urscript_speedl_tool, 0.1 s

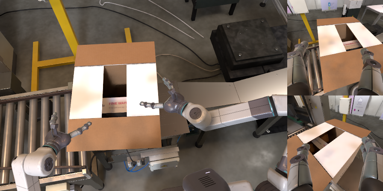R 16 987 524, -68 36 64, 68 0 73, 126, tips 0 -75 146, 12 74 147, -12 74 147. L -330 985 397, 21 47 86, 97 0 -24, 126, tips 0 75 145, 12 -74 146, -12 -74 146. Camera 1523, -3 89 46, 100 3 0

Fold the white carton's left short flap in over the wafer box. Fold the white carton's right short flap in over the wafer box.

speedl(in_tool([0.000, 0.000, 0.000, 0.00, 0.00, 0.00]), a=5) # right
rq_move(0) # right
set_thumb([0.000, 0.000, 0.000]) # right
set_index([0.000, 0.000, 0.000]) # right
set_middle([0.000, 0.000, 0.000]) # right
speedl(in_tool([0.001, -0.002, 0.011, 0.00, 0.00, 0.00]), a=5) # left
rq_move(0) # left
set_thumb([0.000, 0.000, 0.000]) # left
set_index([0.000, 0.000, 0.000]) # left
set_middle([0.000, 0.000, 0.000]) # left
